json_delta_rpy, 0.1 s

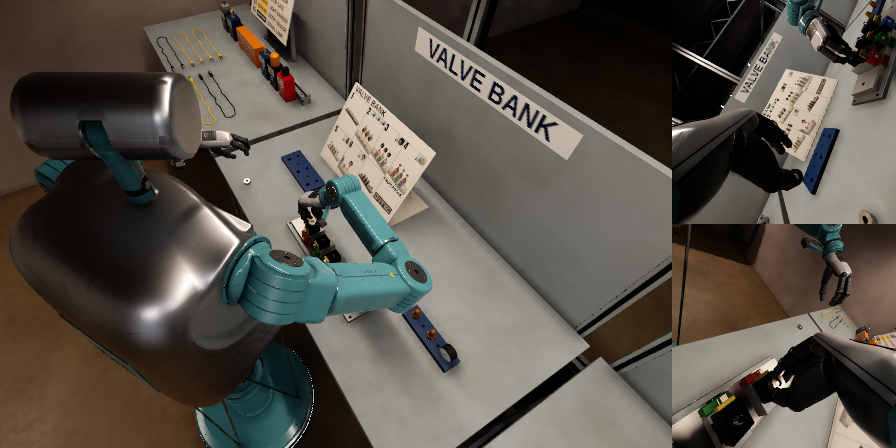R 405 -61 108, 0 -1 -100, 19 98 -1, 17, tips 14 31 124, 24 63 126, 7 63 126. L 480 259 173, 50 -19 -84, -45 78 -44, 35, tips 15 -22 124, 24 -71 125, 7 -72 126. Base. Camera -153 -455 977, 53 30 -79, 50 -87 0

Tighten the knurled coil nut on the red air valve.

{"right": {"position": {"x": -0.1, "y": 0.0, "z": 0.7}, "rotation": {"roll": -0.1, "pitch": -0.2, "yaw": -10.8}, "grip": 0.02}}
